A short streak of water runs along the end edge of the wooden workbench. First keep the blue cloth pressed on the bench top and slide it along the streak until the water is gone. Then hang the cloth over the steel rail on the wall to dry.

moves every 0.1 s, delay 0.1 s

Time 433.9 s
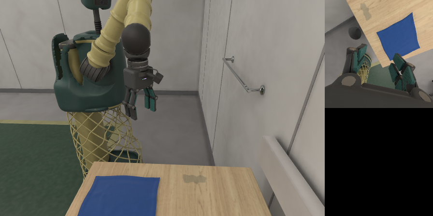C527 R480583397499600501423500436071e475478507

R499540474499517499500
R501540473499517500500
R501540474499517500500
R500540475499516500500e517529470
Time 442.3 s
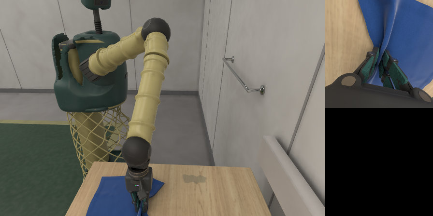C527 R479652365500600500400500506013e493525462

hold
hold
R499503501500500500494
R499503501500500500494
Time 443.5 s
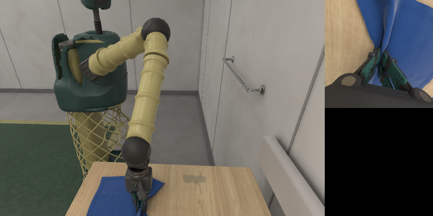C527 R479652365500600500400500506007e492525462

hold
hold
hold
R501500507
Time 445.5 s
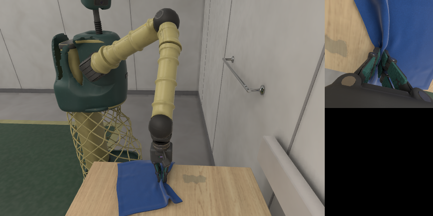C527 R499652397500600500400500506007e504518491

R519502503
R516502501
R514502500
R512503500
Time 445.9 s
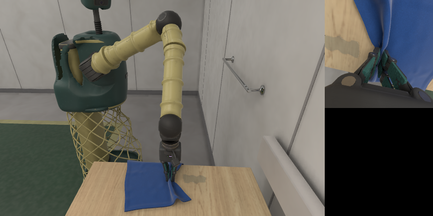C527 R506652398500600500400500506007e506520493

R511503500
R511503499
R511503499e505508502
R511503499
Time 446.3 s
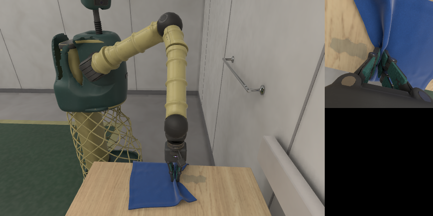C527 R511652397500600500400500506007e508522494

R512503500
R512502500
R512502499
R512503499
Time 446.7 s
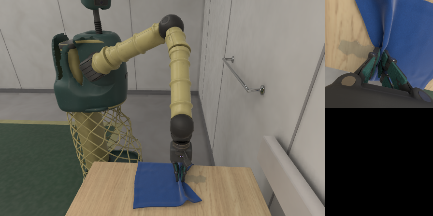C527 R516652397500600500400500506007e509524495

R511502499
R511502499
R511502500
R511502500
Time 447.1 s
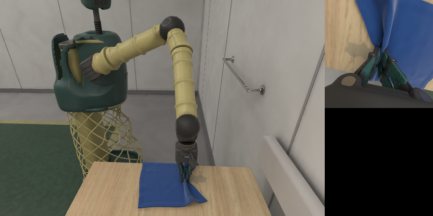C527 R521652397500600500400500506007e510526495

R511502499e504508501
R512503499
R512503499
R512502499
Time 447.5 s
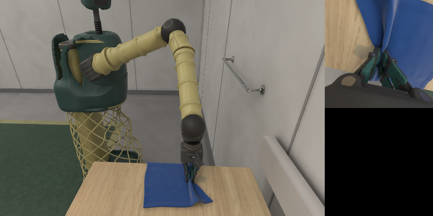C527 R526652396500600500400500506007e512528496

R512503499
R513503499
R512502499
R512502499
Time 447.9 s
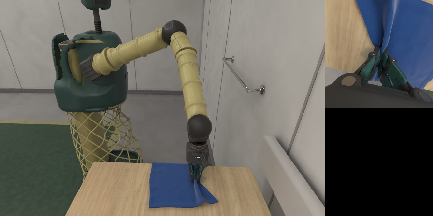C527 R531652396500600500400500506007e513530496

R512503499
R511503499
R512502500e504508501
R512503499
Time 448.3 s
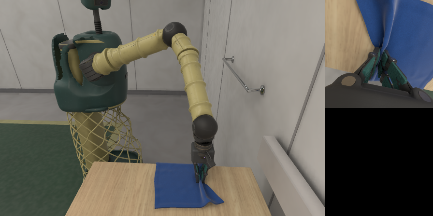C527 R536652396500600500400500506007e514533496

R512503499
R512503500
R511503500
R512503499
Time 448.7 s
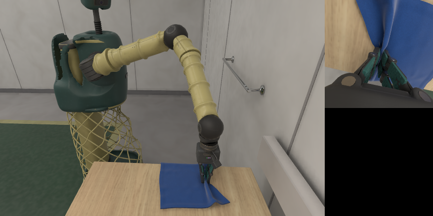C527 R541652395500600500400500506007e515535496

R512503499
R512503499
R512502499
R512502499
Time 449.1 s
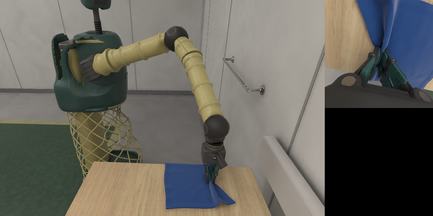C527 R546652395500600500400500506007e515537496

R512502499e503508499
R512502499e504510499
R512503499
R512503499500500500500
